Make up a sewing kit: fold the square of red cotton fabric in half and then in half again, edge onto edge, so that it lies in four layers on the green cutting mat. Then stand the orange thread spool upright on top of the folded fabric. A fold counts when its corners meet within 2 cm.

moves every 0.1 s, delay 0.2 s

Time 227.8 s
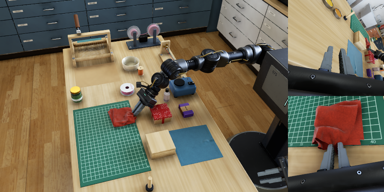C543 R485752476440570462454508588004e582707532 L607728372410543503474441577016e723717348

R500500501500500500500
hold
hold
hold
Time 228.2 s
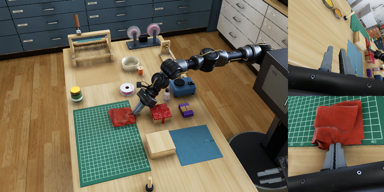C543 R485752476440570462454509588002e582707533 L606728372410543502474441577016e723717348

R498494500500499501508
R496488500499498502500
R494482501498497504500
R492482503498496505508
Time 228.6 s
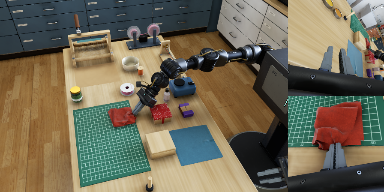C543 R485750476439569460452508588002e582706532 L606728372410543502474441577016e723717348

R489483506499495507500
R487487508500494508500
R485492511500492508500
R485498513499492508500
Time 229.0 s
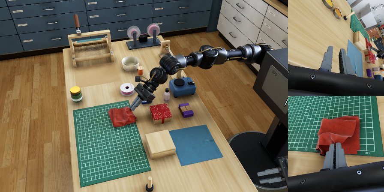C543 R480743478436563455446505584002e580704538 L606728372410543503474441577016e723717348

R487503512499493506500
R490504510499494505500
R495502505500496503500
hold
